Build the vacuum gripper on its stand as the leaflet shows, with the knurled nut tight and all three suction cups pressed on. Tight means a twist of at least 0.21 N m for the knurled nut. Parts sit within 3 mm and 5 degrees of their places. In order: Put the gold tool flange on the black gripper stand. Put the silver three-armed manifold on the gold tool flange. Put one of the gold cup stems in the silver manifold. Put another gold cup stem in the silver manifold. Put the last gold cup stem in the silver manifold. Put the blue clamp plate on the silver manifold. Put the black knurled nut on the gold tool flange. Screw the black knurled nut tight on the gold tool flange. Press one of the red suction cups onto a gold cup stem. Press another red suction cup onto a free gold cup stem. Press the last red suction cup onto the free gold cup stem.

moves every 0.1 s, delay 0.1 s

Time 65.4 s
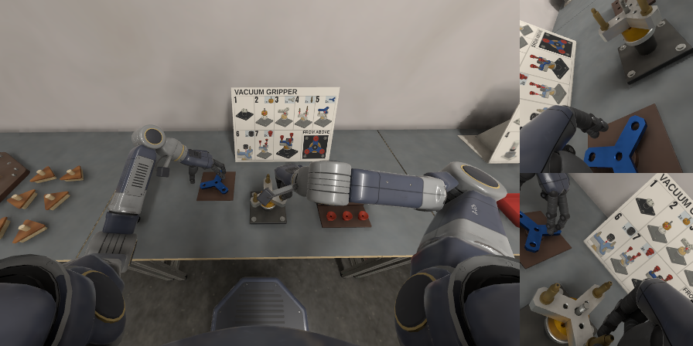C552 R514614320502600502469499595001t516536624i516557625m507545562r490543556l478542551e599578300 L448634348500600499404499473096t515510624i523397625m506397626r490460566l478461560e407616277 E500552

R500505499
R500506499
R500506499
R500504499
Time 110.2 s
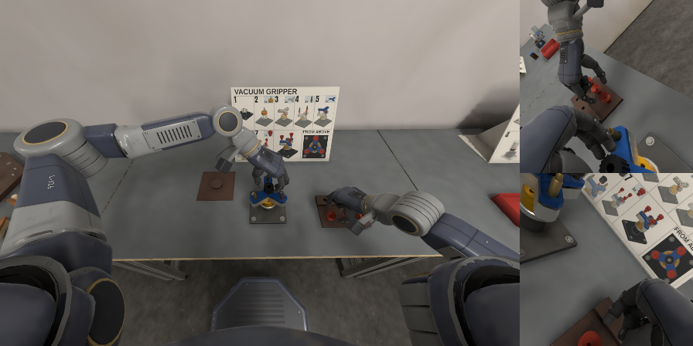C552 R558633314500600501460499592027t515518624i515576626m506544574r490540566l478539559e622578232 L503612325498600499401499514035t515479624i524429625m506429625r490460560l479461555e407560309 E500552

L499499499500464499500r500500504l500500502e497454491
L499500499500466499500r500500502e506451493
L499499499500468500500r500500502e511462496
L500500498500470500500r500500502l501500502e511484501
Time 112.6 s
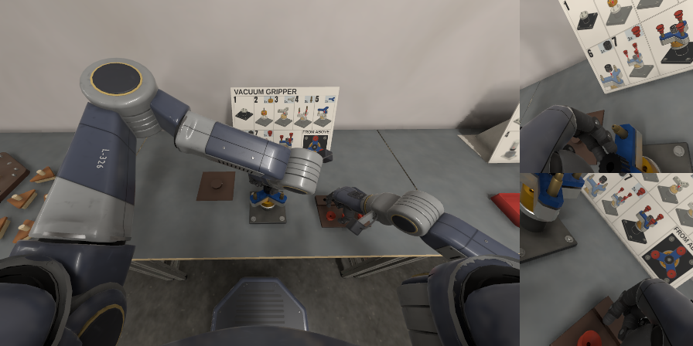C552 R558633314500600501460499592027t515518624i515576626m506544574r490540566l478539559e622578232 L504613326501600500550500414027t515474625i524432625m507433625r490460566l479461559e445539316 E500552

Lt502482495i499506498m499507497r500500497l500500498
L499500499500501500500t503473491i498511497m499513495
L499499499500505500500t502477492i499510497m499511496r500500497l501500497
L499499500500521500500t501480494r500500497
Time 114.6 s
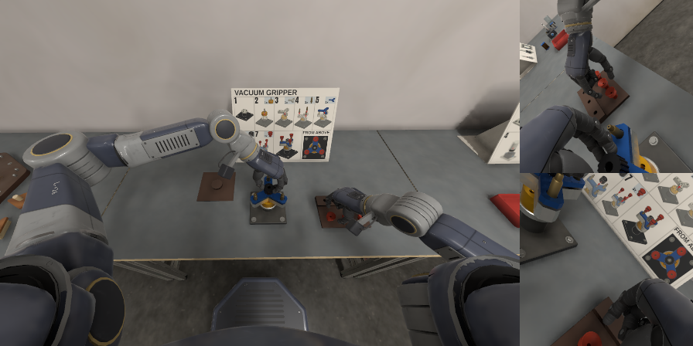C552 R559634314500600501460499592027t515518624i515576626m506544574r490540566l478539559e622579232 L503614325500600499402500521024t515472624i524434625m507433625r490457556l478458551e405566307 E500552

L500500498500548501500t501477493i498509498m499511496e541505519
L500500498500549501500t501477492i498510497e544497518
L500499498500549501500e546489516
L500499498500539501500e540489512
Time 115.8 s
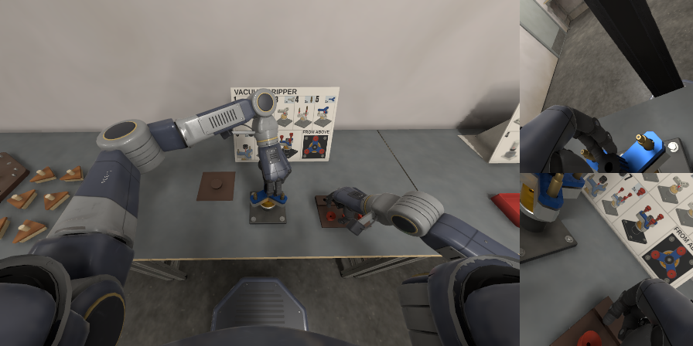C552 R558634314500600501460499592027t515518624i515576626m506544574r490540566l478539559e622578232 L503614325500600500464500593024t514473624i523434625m506433625r490457556l478458551e430566318 E500552

L499496499501495501500t500502500i500497500m500497500
L499496499500479500500t500502500i500496500m500496500
L499498499500461500500i500496500e463501490
L497500499500453500500t500501499i500499500e457498486
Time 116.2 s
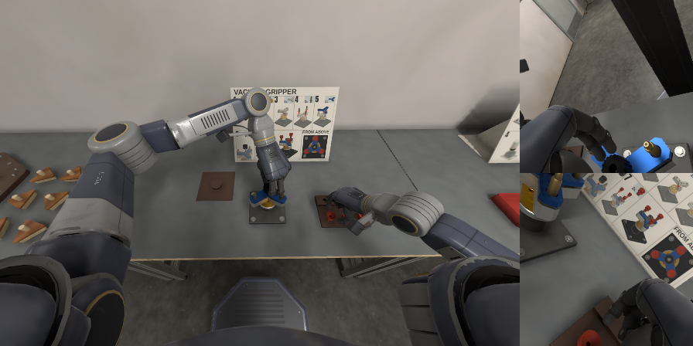C552 R558634314500600501460499592027t515518624i515576626m506544574r490540566l478539559e621578232 L503612325499600500444500583031t514476625i523430625m506430625r490457556l478458551e426566317 E500552

L497500499500452500500e458496483
L499499499500452500500t500502500r500502502l500501502e463491483
L500499499500452500500i500499500m500499500r500501504l500501503e469482484
L500499499501456499500r500502507l501502506e477470486
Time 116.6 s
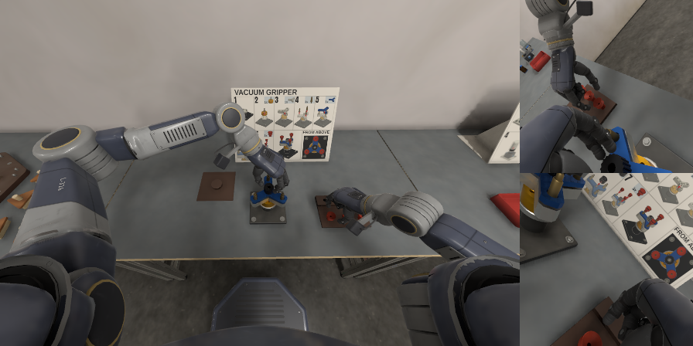C552 R559634314500600501460499592027t515518624i515576626m506544574r490540566l478539559e622578232 L504612325499600499403499524033t514478624i523430625m506429625r490458557l478458552e409564310 E500552

L499499499501461499500t501500500l500501503e488459489
L498500498500464500500r500501503l501503504e498456493
L499500498500466500500r500500502l501501503e506462496
L500500498500467499500m501500500r500500502l501501503e507484501
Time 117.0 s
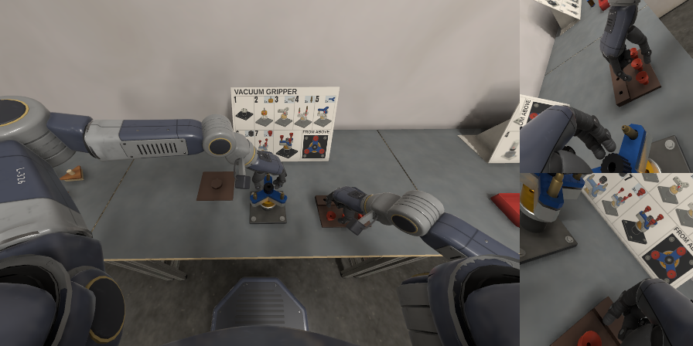C552 R558634314500600501460499592027t515518624i515576626m506544574r490540566l478539559e622579232 L503612325499600499406499466035t515478624i523429625m506428625r490459563l478461557e403548305 E500552

L500500498500466500500r500500502e508510508
L500499499500463500500r500500502l500500501e516513513
L500500500500459499500e527504516
L500500500500456500500r500501501e538498518
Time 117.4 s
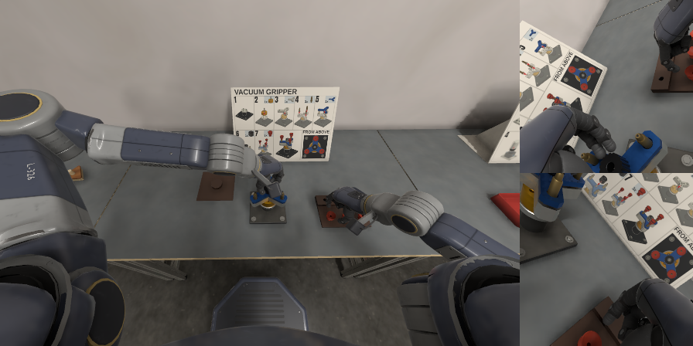C552 R559634314500600501460499592027t515518624i515576626m506544574r490540566l478539559e622579232 L504613325500600499436499423035t515478624i523429625m507428625r490459565l479461559e407546308 E500552

L500499500500453501500e548497519
L500499500500451501500e553499517
L499500499500451501500e554503514
L498501499500451501500e552503509
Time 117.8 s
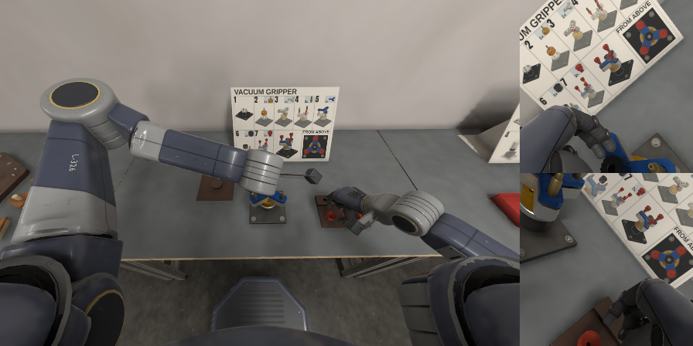C552 R558633314500600501460499592027t515518624i515576626m506544574r490540566l478539559e622578232 L504612326502600499502499400035t515478624i523429625m507428625r490460566l479461559e426545315 E500552

L498500498500454501500e547489502
L499499498500472501500e530486498
L499498499500490501500e511493499
hold
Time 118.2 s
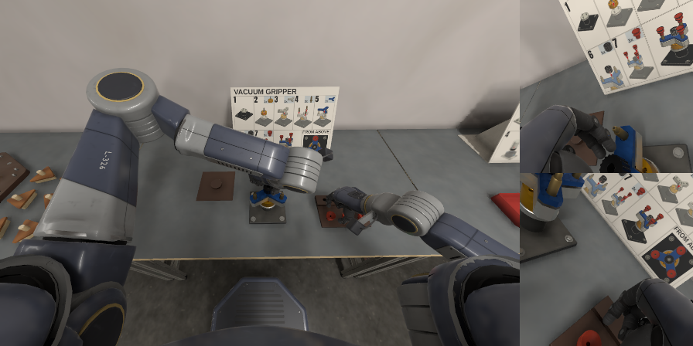C552 R558633314500600501460499592027t515518624i515576626m506544574r490540566l478539559e621578232 L504612326501600500552500414035t515478624i523429625m507428625r490460566l479461559e443543317 E500552

hold
hold
hold
L499501498500501500500t500495500i500504500m500505500
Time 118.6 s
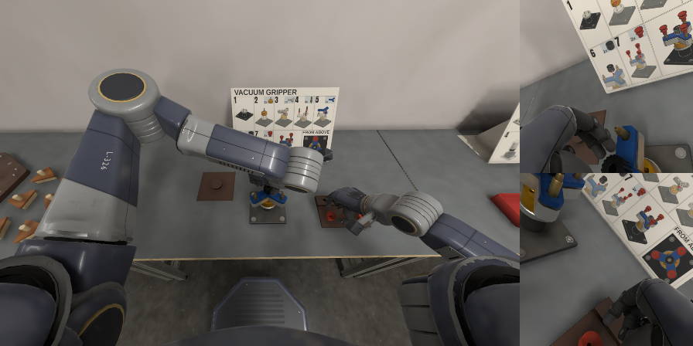C552 R558634314500600501460499592027t515518624i515576626m506544574r490540566l478539559e622579232 L504613326501600500552500415035t515478624i523429625m507428625r490460566l479461559e444543317 E500552

L498503498
L498503498500502500500m500505500
L499502499t500496500i500504500m500504500
L499502499500502500500t500493498i500503499m499504498r500500499
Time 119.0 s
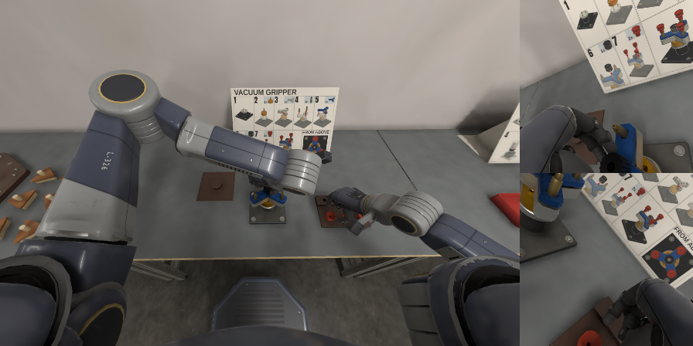C552 R558634314500600501460499592027t515518624i515576626m506544574r490540566l478539559e621579232 L503614326501600500550500414027t515474624i524432625m507433626r490460566l479461559e444543318 E500552

Lt501485496i499507498m499507497r500500497l501499498
L499500499500502500500t502477493i499510497m499510496
L499500499500505500500t502476492i498511497m500510496r500500497l501500497
L499500499500521500500t502475492i498512497m500511496r500500497l500500498e482494498
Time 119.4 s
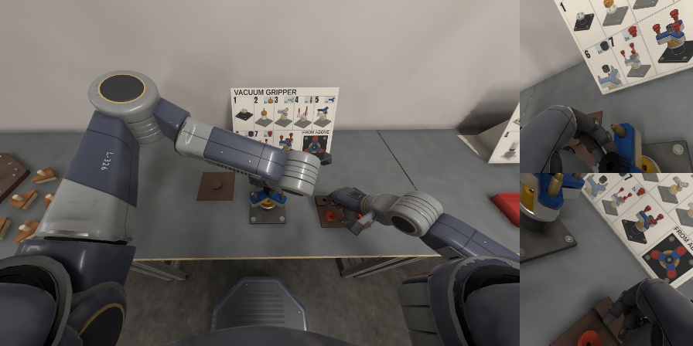C552 R558634314500600501460499592027t515518624i515576626m506544574r490540566l478539559e621579232 L503614326501600500547500412023t515472624i524433625m506435625r490460563l479460557e443544318 E500552

L499500500500538500500i498513497m500512496l500500498e465491495
L499500499500546499500t502474490i499514496r500500497l500500498e455492492
L499500499500548499500t502472490m500513495r500500497l501499498e450495488
L500501499500548500500t502475491i498512496m500511495l501499498e449499485
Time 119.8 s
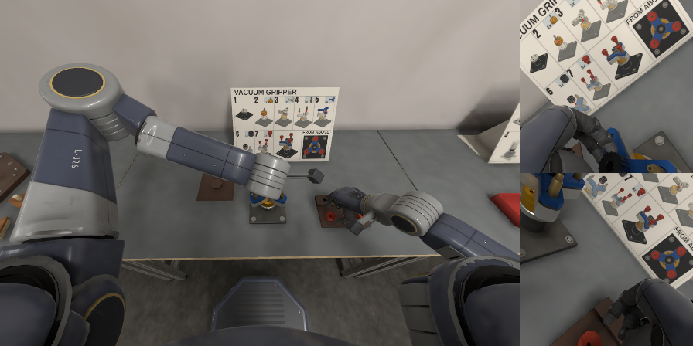C552 R558634314500600501460499592027t515518624i515576626m506544574r490540566l478539559e622579232 L504614326501600499493499400023t515472624i524434625m506435625r490460560l479461555e431541315 E500552

L500500498500547500500t502477492i498511497m500510496r500499498l500499498e453502483
L500500498500543499500t502479493i498510497r500499498l500500498e461501483
L500501498499538499500t501481494i498510498m500509497l500499498e474494485
L500500498499535500500t501482495i498509498r499499499e483495488
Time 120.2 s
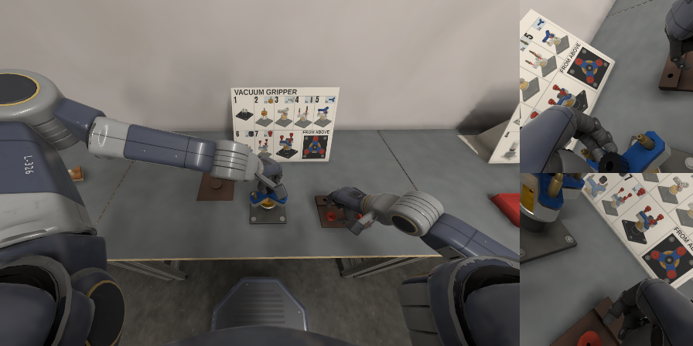C552 R559634314500600501460499592027t515518624i515576626m506544574r490540566l478539559e622579232 L504614325500600499432499427023t515472624i524433625m506435625r490459558l479460552e412540308 E500552

L500500498500532499500t501483495m500508497l500499499e486505494
L500500498500531499500t502484495r499499499e486523499
L500501498500531500500i499508497r500498499e487543503
L500500498500533500500i499508498m500507498
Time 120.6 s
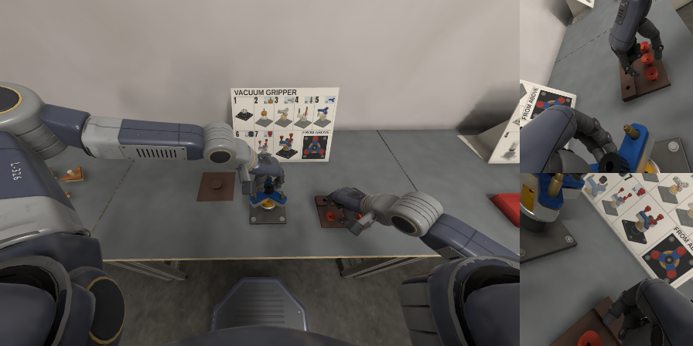C552 R558634314500600501460499592027t515518624i515576626m506544574r490540566l478539559e622578232 L504614326500600500406499467023t515472624i523434625m506435625r490459556l478458551e404542305 E500552

L500500498499536500500t502482495m500508498
L500500498499540500500t502477493i499511497m500510496
L500500498500544500500i499512497m500511496e523527514
L500500497500547500500i499511497e533516517
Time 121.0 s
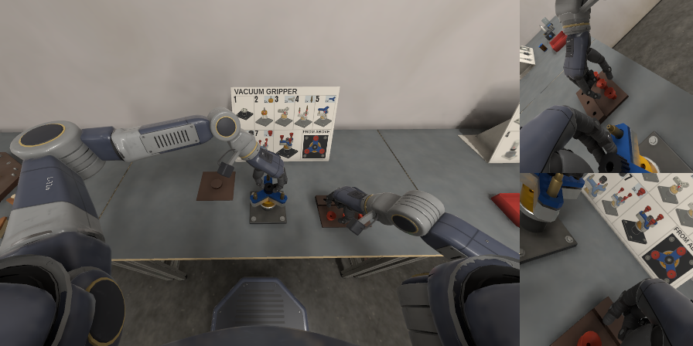C552 R559633314500600501460499592027t515518624i515576626m506544574r490540566l478539559e622578232 L504613325500600499403500522023t515472624i524434625m506435625r490457556l478458551e405560308 E500552

L500500497500549501500t502478493m500510496e540509518
L499500498501549501500t502479493i498509497m500509496e544503517
L499500498500548501500t502481494i498508497m500508497e547499515
L499500498500537501500t502482495i498508498e538497510
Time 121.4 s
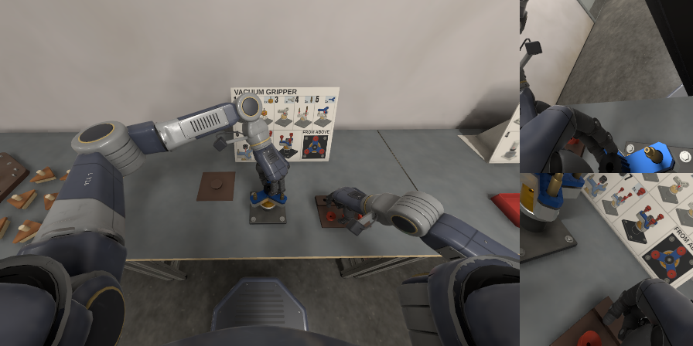C552 R558634314500600501460499592027t515518624i515576626m506544574r490540566l478539559e622578232 L503614325500600500442500582023t515473624i524434625m507435625r490457556l478458551e420565315 E500552

L499500498500518501500m499507498
L498500498t502478493m499508497
Li499509497
L499500498501500500500t502479494
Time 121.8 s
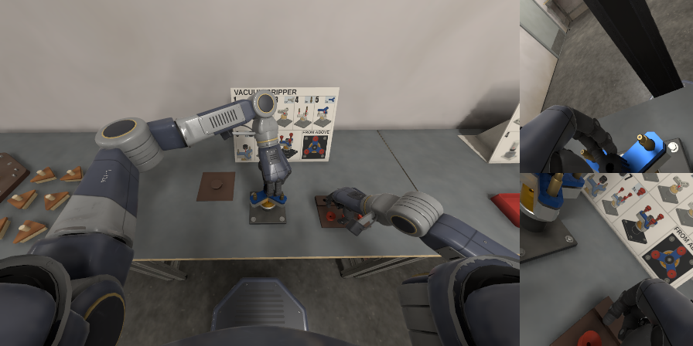C552 R558634314500600501460499592027t515518624i515576626m506544574r490540566l478539559e622579232 L503614325500600500464500593023t515473624i523434625m506436625r490457556l478458551e430565318 E500552

L499500498t502480494m500507497
hold
Lt501490498i499504499m500503499
L499499499500499501500t500499500i500500501m500500501
L498497499t500501500i500498500m500498500
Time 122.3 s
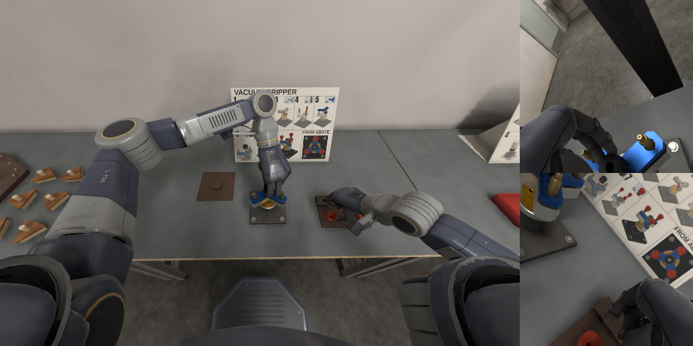C552 R558634314500600501460499592027t515518624i515576626m506544574r490540566l478539559e622579232 L503614325500600500464500593023t515473624i523434625m505436625r490457556l478458551e430565318 E500552

L498495499501498501500t500502500i500497500m500497500
L498496499501487500500t500503499i500496499m500496499
L498498499501469500500i500498500e469501492
L498499500500456500500i500499500e460499488
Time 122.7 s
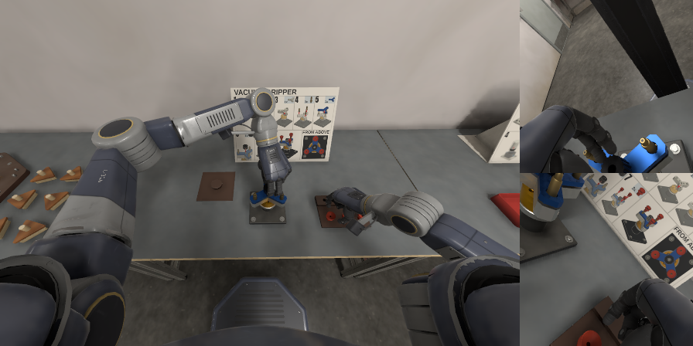C552 R558634314500600501460499592027t515518624i515576626m506544574r490540566l478539559e621579232 L503613325499600500456500590030t515477624i523431625m505433625r490457556l478458551e427565317 E500552

L498499500500452500500t500501500i500499500m500497500r500501502l500501501e457498484
L498500500500451500500r500501504l500501503e460491483
L499499499500451499500i500498501m501498501l501503504e464482482
L500499499500454499500r500501506l501501505
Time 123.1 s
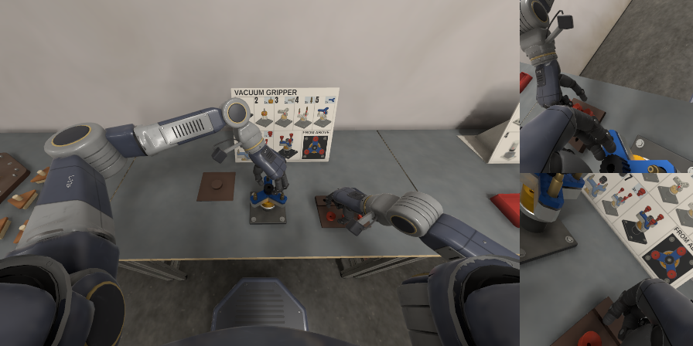C552 R559634314500600501460499592027t515518624i515576626m506544574r490540566l478539559e622579232 L503613325499600499409499541034t515479624i523430625m505429625r490458558l478459552e410562311 E500552

L500499499501460499500r500500504
L499500499501464500500r500500503l500500503e496455491
L499499499500466500500r500500502e506447493
L499499499500468499500l500500502e511459495
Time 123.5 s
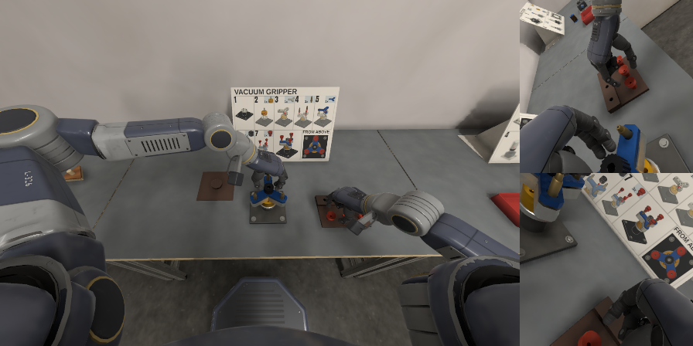C552 R559633314500600501460499592027t515518624i515576626m506544574r490540566l478539559e622578232 L503613325499600500402499480035t515479624i523428626m506428626r490459563l479461557e403548305 E500552

L500500498500469500500r500500502e510482500
L500500498500468500500r500501501e513493505
L499499500500466500500r500501501e518495509
L500498500500464499500r500501501e524496512
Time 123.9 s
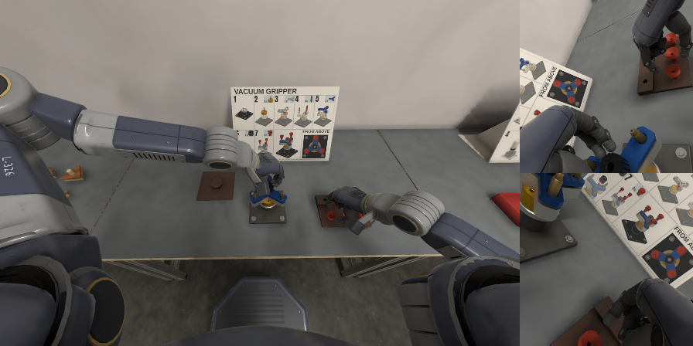C552 R558633314500600501460499592027t515518624i515576626m506544574r490540566l478539559e622578232 L503612325499600499423499437035t515479624i523428626m506428626r490459565l478461559e408536305 E500552

L500499499500459499500e535497515
L500500499500454500500e546498517
L500500500500451501500e552501516
L500500499500451501500e553504513
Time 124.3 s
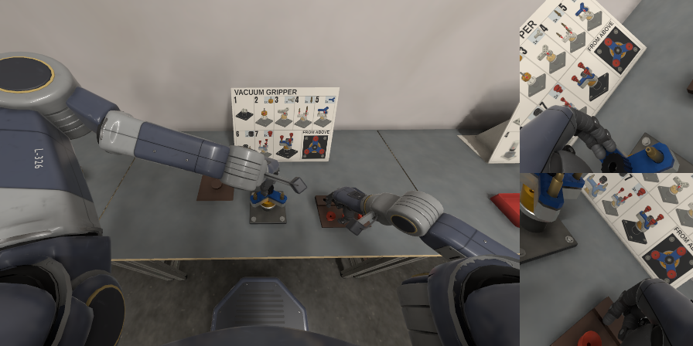C552 R558634314500600501460499592027t515518624i515576626m506544574r490540566l478539559e622579232 L504613325501600499473499404035t515479624i523428626m506428626r490460566l479461559e422535311 E500552

L499499499500451500500e550507510
L499500498500453501500e543509507
L498500497500470501500e528507503
L499500498499489501500
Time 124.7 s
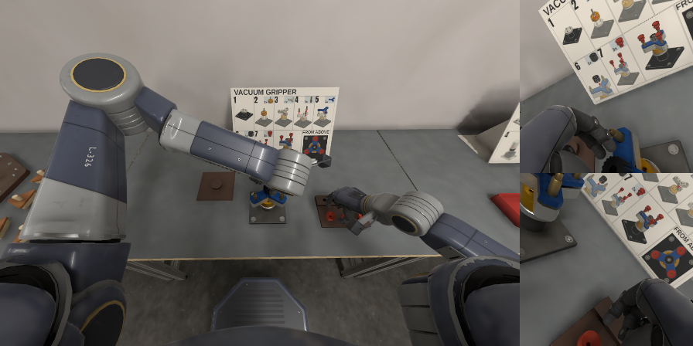C552 R558634314500600501460499592027t515518624i515576626m506544574r490540566l478539559e622578232 L504612326502600501544500410035t515479624i523428626m506428626r490460566l479461559e442538316 E500552

hold
L498500498500500500500
hold
hold
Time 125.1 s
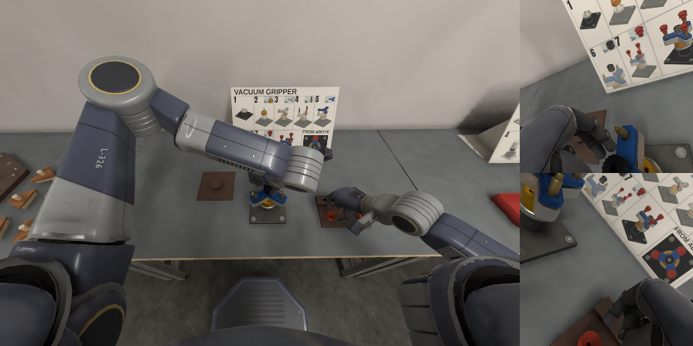C552 R558633314500600501460499592027t515518624i515576626m506544574r490540566l478539559e622578232 L503612326501600500552500415035t515479624i523428626m506428626r490460566l479461559e445538316 E500552

L500502500500501500500t500498501i500505500m500504500
L500504500t500496501i500507500m500506500
L499504499500502500500t500496500
L499502499t500494500m500504500
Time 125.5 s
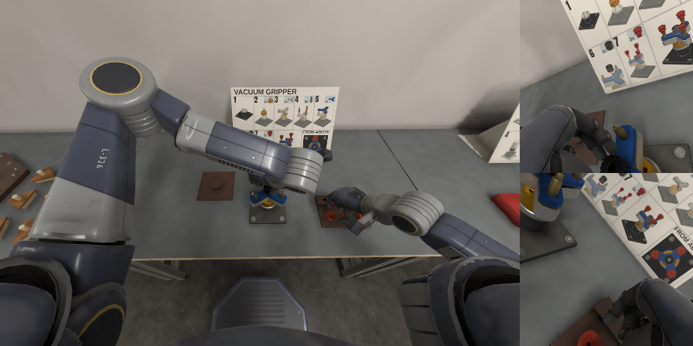C552 R558633314500600501460499592027t515518624i515576626m506544574r490540566l478539559e622578232 L504613326501600500552500414031t515477625i523432626m506431626r490460566l479461559e445539316 E500552

L499501498500502500500t501494499i500504499m500503499
L499501498t501485496i499509497m500507497r500500498l500500498
L499501498500502500500t502477492i498514495m499511495r500500497
L499500499500505500500t502479493i498513496l501500497
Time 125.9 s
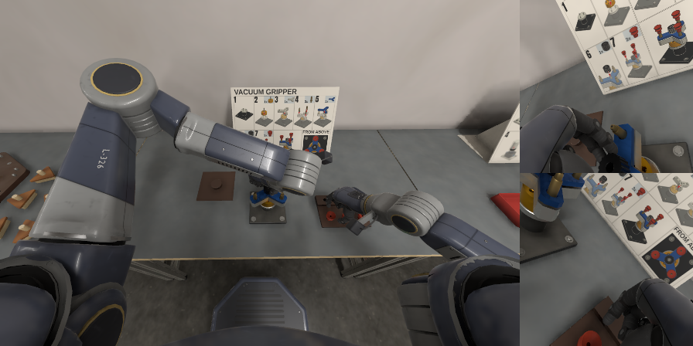C552 R558633314500600501460499592027t515518624i515576626m506544574r490540566l478539559e622578232 L504614326501600500549500413025t515474624i524434626m507434625r490460566l478461559e445539316 E500552

L499500499500521500500t502481494i498512496m499509496r500500497
L499500499500538499500t502480494m500509496r500500497l501499498e466491495
L499500499500546499500i499512496m500510496l501499498e455490492
L499500499500548500500t500486496i499509498m501506498r500500497l500500498e451495489
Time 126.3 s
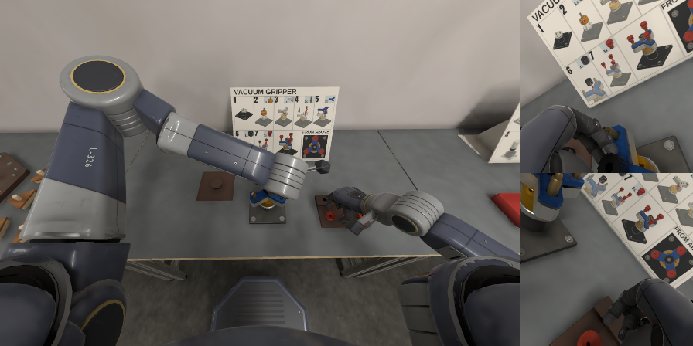C552 R558634314500600501460499592027t515518624i515576626m506544574r490540566l478539559e621579232 L504614326501600500520500402023t515473624i523435625m505435625r490460562l479460556e437537315 E500552

L500500499500548500500t500484496i499510498m500507498l500500498e450499486
L500500499500547500500t500481494i498511497m500508497r500500497l500500498e453500483
L499500498500541500500t501479494i498512497m500509497l500499498e463501484
L499500498500536500500t501480494r500499498l500499498e474498487
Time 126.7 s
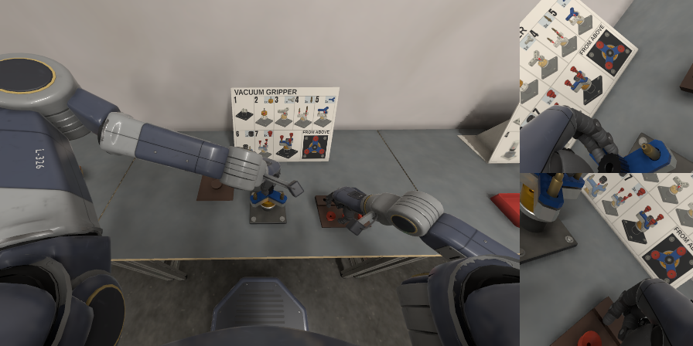C552 R559634314500600501460499592027t515518624i515576626m506544574r490540566l478539559e622579232 L504614326500600499450499413023t515473624i524435626m506435625r491460559l479460553e417536309 E500552

L499500498499533499500t501482495i499511497e480501491
L499500499499531499500e484509494
L499500499500530499500t501484496i499510497m500508497r499499499l500499499e485522498
L500500498500531500500t501485496i498509497m500507497e485544503
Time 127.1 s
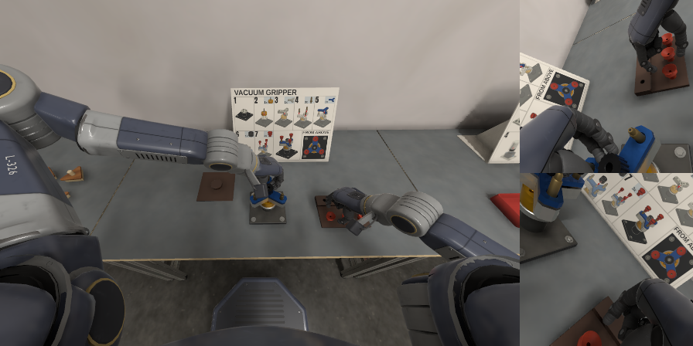C552 R558634314500600501460499592027t515518624i515576626m506544574r490540566l478539559e622579232 L504614325500600499414499449023t515473624i524435626m506435625r491459557l478459551e407537305 E500552

L500500499500533500500t501488497i498507498m500505498r499499499e489567507
L500500499500537500500t501490497i499506498r500498499e500570508
L499500499500540500500t501487497i499507498
L499500499500544500500
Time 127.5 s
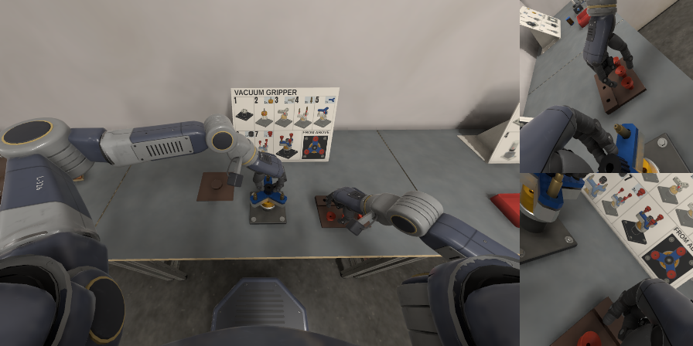C552 R559634314500600501460499592027t515518624i515576626m506544574r490540566l478539559e622579232 L504615325500600499400500497024t515474624i524435625m506435625r490458556l478458551e403561307 E500552

L499500499501547501500t500486497
L499500499501549500500t500485496i498509498m500506498e539505518
L500500499500549500500t500483495i498510497m500507497e543498517
L500500499500548500500t501481494m500508497e547491516
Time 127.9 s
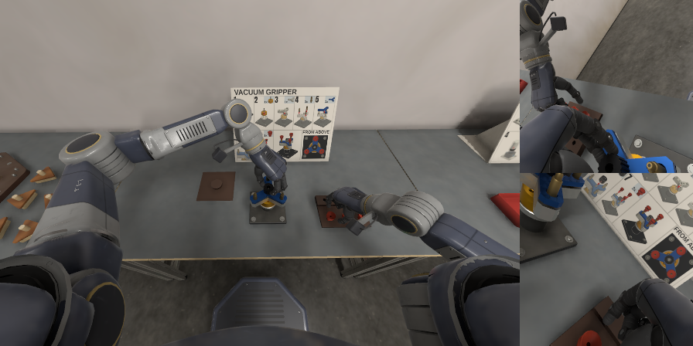C552 R558633314500600501460499592027t515518624i515576626m506544574r490540566l478539559e622578232 L503614325499600500421500562024t515474624i524435625m506435625r490457556l478458551e416569313 E500552

L500500499500539500500i498511496e539489511
L500500499501520501500
hold
L499500499501500500500t500479494
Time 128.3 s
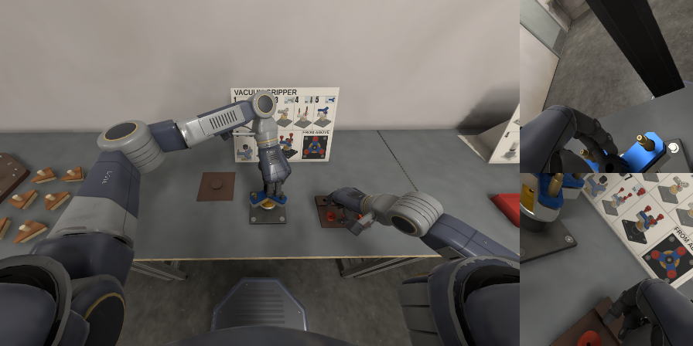C552 R558634314500600501460499592027t515518624i515576626m506544574r490540566l478539559e621579232 L503615325499600499464500593023t516474624i523435625m506436624r490457556l478458551e430566318 E500552

L499500499t500478493i499511497m500508497
Lt500487497i499506499m500504499
L499499499500499500500t500499500i500501500m500501500
L499497499500498500500t500502500i499499500m500499500
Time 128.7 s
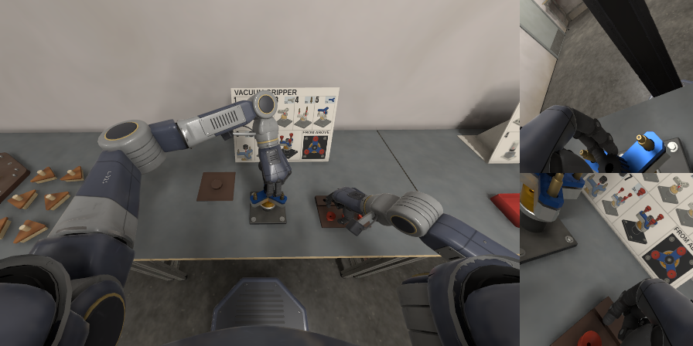C552 R558634314500600501460499592027t515518624i515576626m506544574r490540566l478539559e622579232 L504615325499600500464500593023t515474624i524435625m506435625r490457556l478458551e430566318 E500552

L498495499t500503500i500497500m500497500
L498495499501490500500t500503500i500496500m500496500
L498497499501471500500e471500493
L498499499500457500500t500501500i500497500m500497500r500501502l500501501e459501488
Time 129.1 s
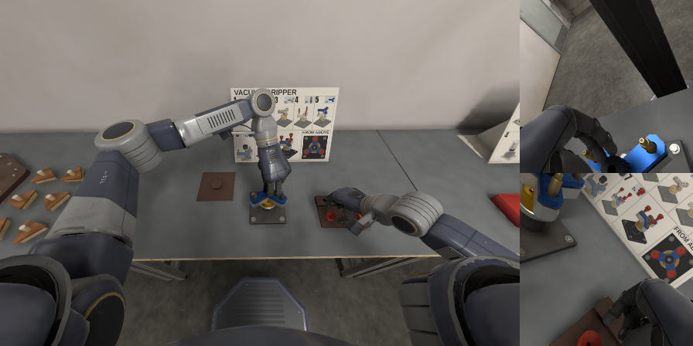C552 R558634314500600501460499592027t515518624i515576626m506544574r490540566l478539559e621579232 L503613325499600500458499591030t515477624i524432626m506432625r490457556l478458551e428566317 E500552

L498499499500452500500i500498500m500498500r500502504l500502504e458499485
L499499499500451499500i500498500m500498500l501503504e460493483
L500500500500451499500r500501506l501502505e464486482
L500500499500454499500m500499500r500501505e474479485
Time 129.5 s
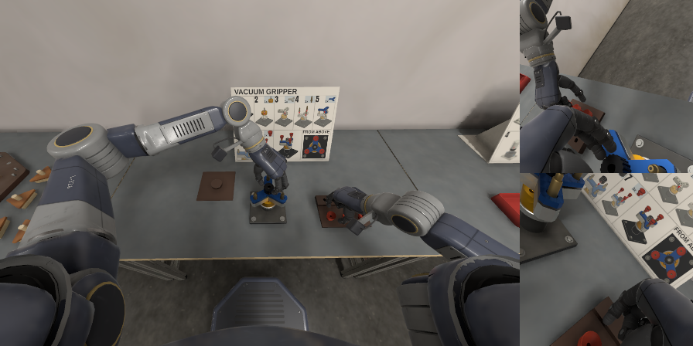C552 R559633314500600501460499592027t515518624i515576626m506544574r490540566l478539559e622578232 L503612325499600500410499543034t515478624i524429626m506429625r490459559l478460554e411564311 E500552

L500499499500459499500r500500504e483466488
L499499499500463499500r500500502l500500502e493458491
L499499499501466500500r500500502
L500500498500468500500l500500502
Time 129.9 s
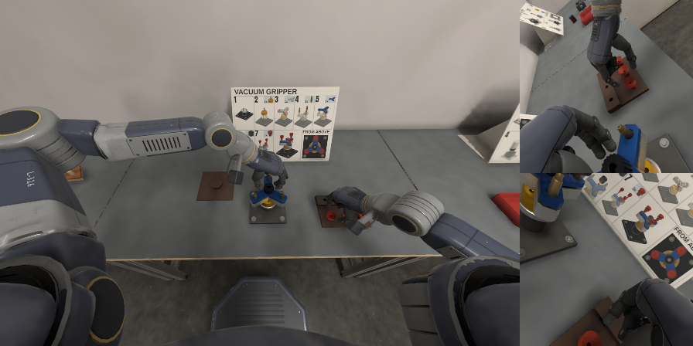C552 R558634314500600501460499592027t515518624i515576626m506544574r490540566l478539559e622579232 L503613326499600499403499474035t515478624i524429626m506428625r490459564l479461557e403545305 E500552

L500500497500468500500r500500502e508490502
L500500498500466500500e508514509
L499499500500462499500
L499499501500459499500
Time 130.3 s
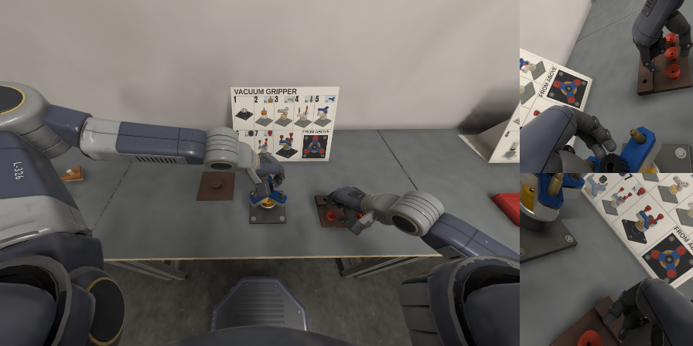C552 R558633314500600501460499592027t515518624i515576626m506544574r490540566l478539559e622578232 L504613325499600499423499436035t515478624i524429626m506428625r490460566l478461559e406544307 E500552

L500499500500455500500e540498518
L500499499500452501500e550497519
L500499500501451501500e553500517
L499500500500451501500e553504513
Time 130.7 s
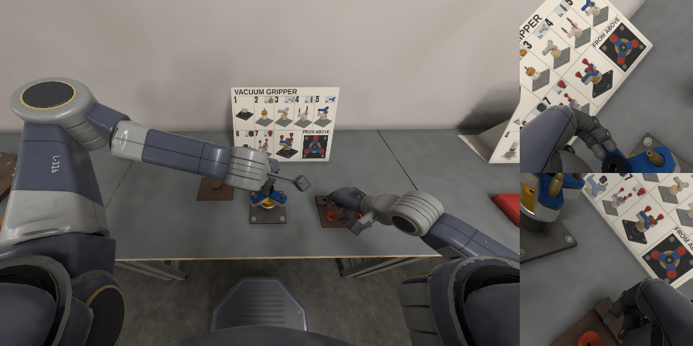C552 R558634314500600501460499592027t515518624i515576626m506544574r490540566l478539559e622579232 L504613326501600499478499402035t515478624i524429626m506428625r490459566l478461559e422544314 E500552

L499500499500451501500e551500508
L499500498500457501500e543494502
L499499497500476501500e524495500
Le508498500
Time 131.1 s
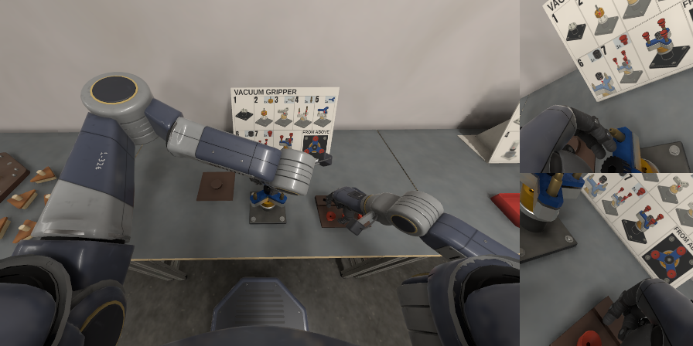C552 R558633314500600501460499592027t515518624i515576626m506544574r490540566l478539559e622578232 L504612326502600501546500411035t515478624i524429626m506428625r490459566l478461559e442543317 E500552

hold
L498501499
hold
Lt500499500i500502500m500501500
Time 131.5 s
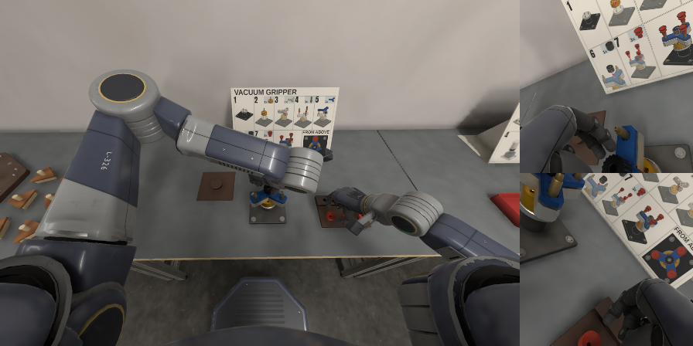C552 R558634314500600501460499592027t515518624i515576626m506544574r490540566l478539559e622579232 L504613326501600500552500414035t515478624i524429626m506428625r490459566l478461559e444543317 E500552

L499501499t500495500i500506500m500505500
L499503499
L499504499500501500500t500496500i500506500m500505500
L499503499500502500500t500501500i500501500m500505500
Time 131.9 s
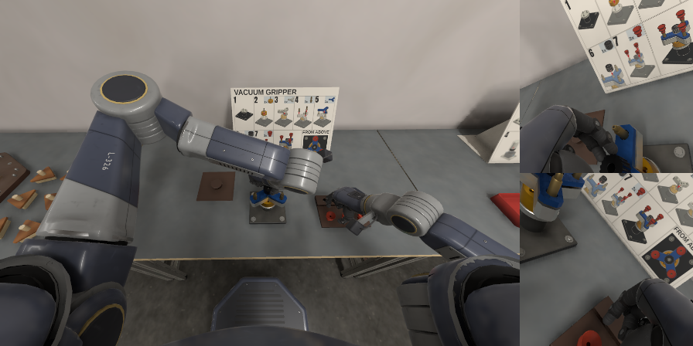C552 R558634314500600501460499592027t515518624i515576626m506544574r490540566l478539559e622579232 L504614326501600500552500414027t515475624i524433626m506433625r490459566l478461559e444544318 E500552

L499502499500502500500t501493498i499505498m500503499r500500499
L499502498500502500500t502480495i498510497m499507497r500500497l501499498
L499501498500502500500t503469489i498515495m499511495
L499500498500502500500t503469489i498516495m499512495r500500497l501499497
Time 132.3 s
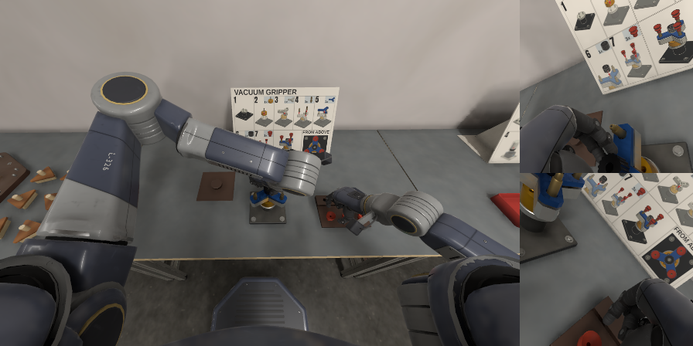C552 R558634314500600501460499592027t515518624i515576626m506544574r490540566l478539559e622579232 L504614326501600500549500413024t515474624i523434625m506435625r490459565l479461558e444544318 E500552

L499500499500515500500i498517495m500513495r500500497
L499500500500534500500l500500498e469491496
L498500500500545499500r500500497l500500498e456490492
L498500499500548499500t503471489r500500497l500500498e450494489
